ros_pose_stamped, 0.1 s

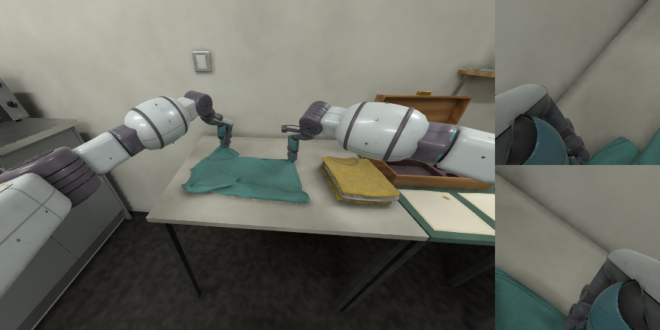R 920 -168 37, 0 0 -100, 100 2 0, 0, tips 19 52 153, 31 60 154, 6 59 153. L 1001 153 55, 1 0 -100, -89 46 -1, 0, tips 20 -48 154, 29 -64 155, 6 -62 154. Base. Head 3 35. Camera 266 5 445, 82 4 -57, 5 -100 0
right_pose: {position: {x: 0.9204, y: -0.1675, z: 0.0373}, orientation: {x: -0.701, y: -0.714, z: 0.002, w: 0.001}}
right_gripper: {position: 0.0000}
right_thumb: {thumb_x: 0.0193, thumb_y: 0.0519, thumb_z: 0.1528}
right_index: {index_x: 0.0307, index_y: 0.0598, index_z: 0.1540}
right_middle: {middle_x: 0.0058, middle_y: 0.0588, middle_z: 0.1527}
left_pose: {position: {x: 1.0009, y: 0.1531, z: 0.0549}, orientation: {x: -0.519, y: 0.855, z: -0.003, w: 0.003}}
left_gripper: {position: 0.0000}
left_thumb: {thumb_x: 0.0202, thumb_y: -0.0484, thumb_z: 0.1538}
left_index: {index_x: 0.0293, index_y: -0.0642, index_z: 0.1554}
left_middle: {middle_x: 0.0064, middle_y: -0.0622, middle_z: 0.1539}
base: {forward: 0.0000, left: 0.0000, turn_left: 0.000}
head: {pan: 0.052, tilt: 0.612}

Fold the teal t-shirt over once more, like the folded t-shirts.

right_pose: {position: {x: 0.9185, y: -0.1686, z: 0.0453}, orientation: {x: -0.701, y: -0.713, z: 0.002, w: 0.001}}
right_thumb: {thumb_x: 0.0249, thumb_y: 0.0834, thumb_z: 0.1382}
right_index: {index_x: 0.0280, index_y: 0.0391, index_z: 0.1443}
right_middle: {middle_x: 0.0067, middle_y: 0.0519, middle_z: 0.1487}
left_pose: {position: {x: 0.9968, y: 0.1539, z: 0.0679}, orientation: {x: -0.534, y: 0.846, z: -0.003, w: 0.003}}
left_thumb: {thumb_x: 0.0258, thumb_y: -0.0824, thumb_z: 0.1393}
left_index: {index_x: 0.0286, index_y: -0.0397, index_z: 0.1443}
left_middle: {middle_x: 0.0067, middle_y: -0.0530, middle_z: 0.1492}
base: {forward: 0.0001, left: 0.0000, turn_left: 0.000}
